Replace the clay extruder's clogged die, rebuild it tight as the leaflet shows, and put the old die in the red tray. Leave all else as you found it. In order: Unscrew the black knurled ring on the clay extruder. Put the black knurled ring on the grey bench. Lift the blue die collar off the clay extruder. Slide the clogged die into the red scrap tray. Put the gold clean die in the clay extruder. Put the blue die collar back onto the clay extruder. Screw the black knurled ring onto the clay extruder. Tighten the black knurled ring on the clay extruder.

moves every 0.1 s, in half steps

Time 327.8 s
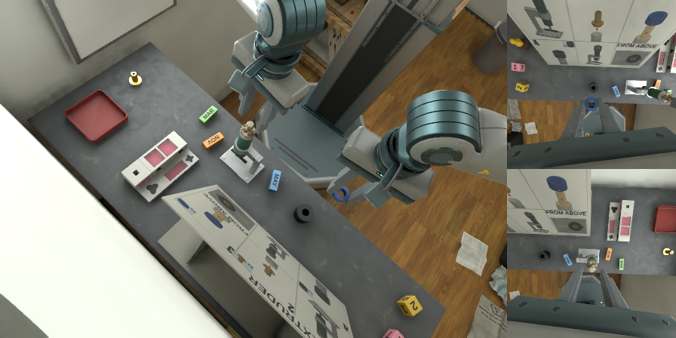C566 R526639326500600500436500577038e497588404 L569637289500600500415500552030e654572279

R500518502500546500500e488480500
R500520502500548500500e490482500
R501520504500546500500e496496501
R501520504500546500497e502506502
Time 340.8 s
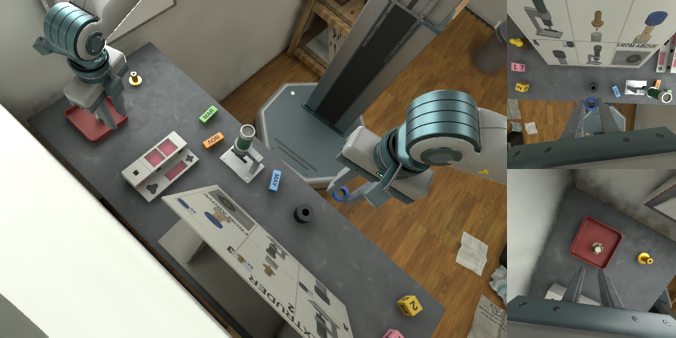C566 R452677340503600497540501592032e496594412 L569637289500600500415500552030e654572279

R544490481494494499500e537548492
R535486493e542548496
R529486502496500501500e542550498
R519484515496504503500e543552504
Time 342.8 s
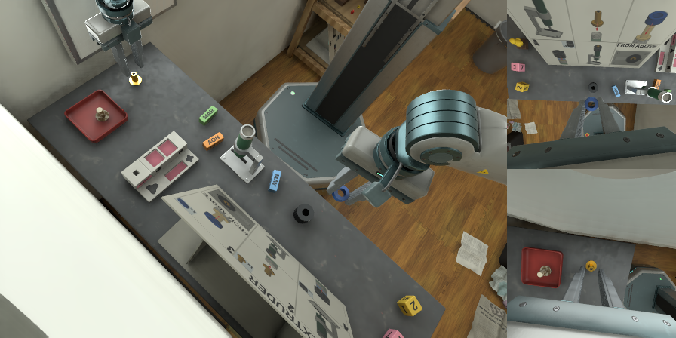C566 R455676377500600500568500574032e525627424 L569637289500600500415500552030e654572279

hold
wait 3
R498498500
hold
hold
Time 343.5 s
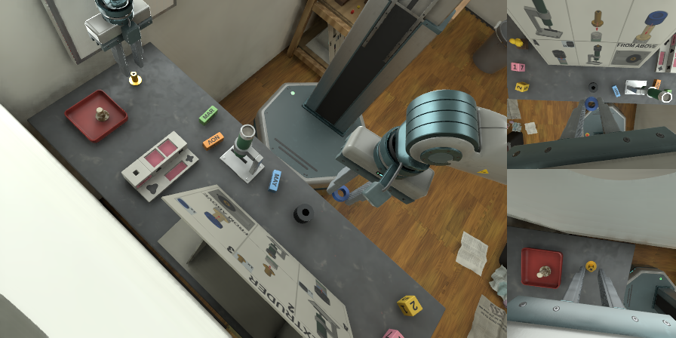C566 R455676377500600501568500574032e524627423 L569637289500600500415500552030e654573279

hold
R502502502
R502506502500500500497
R502516502
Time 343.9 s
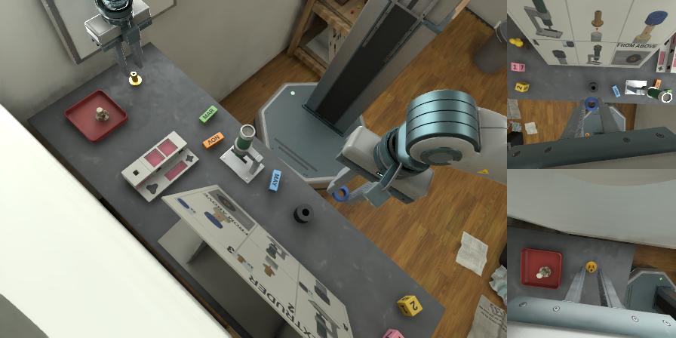C566 R455677377500600500567500574029e524627424 L569637289500600500415500552030e654573279

R502524502
R502530502
R500534502
R500532500
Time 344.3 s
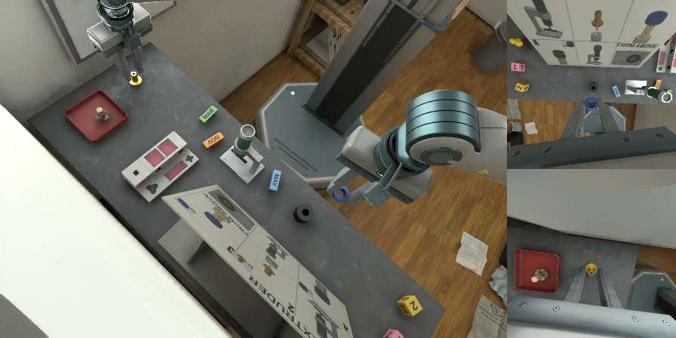C566 R455682378500600501568499574029e525627424 L569637289500600500415500552030e654573279

R502532502498500500497
R502524500
R502518502
R502508500
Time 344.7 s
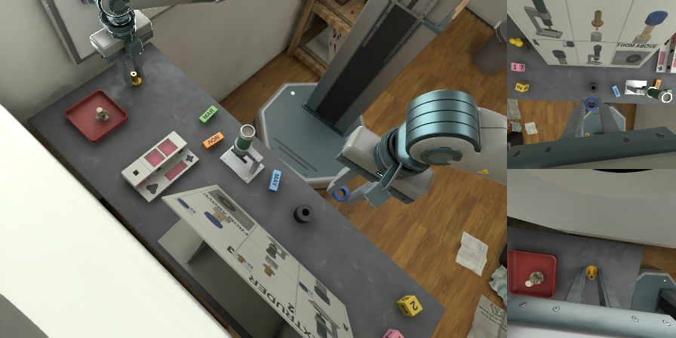C566 R455687377500600500567500574026e526628424 L569637289500600500415500552030e654573279

hold
hold
hold
R502498502500500502495
R504498499
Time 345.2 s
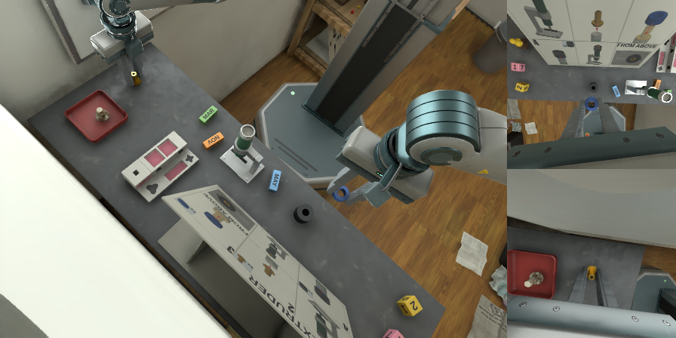C566 R455687377500600500568500574021e526628424 L569637289500600500415500552030e654573279

R504498499500500500492
hold
R502496500500500500494
hold
R502498502500500500494
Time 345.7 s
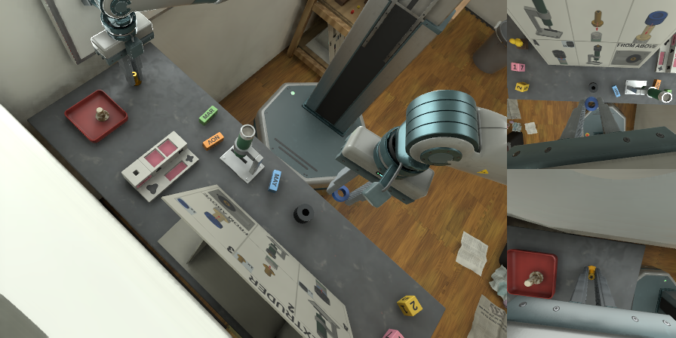C566 R455687377500600500568500574015e526628424 L569637289500600500415500552030e654573279

R502498502
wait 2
R502490502
R504482499
R508470497
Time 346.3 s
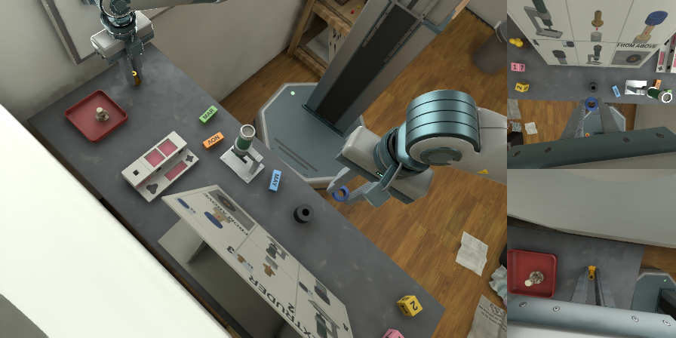C566 R455686377500600500568500574015e526628424 L569637289500600500415500552030e654573279

R509460495
R511454494
R511452494
R511460494
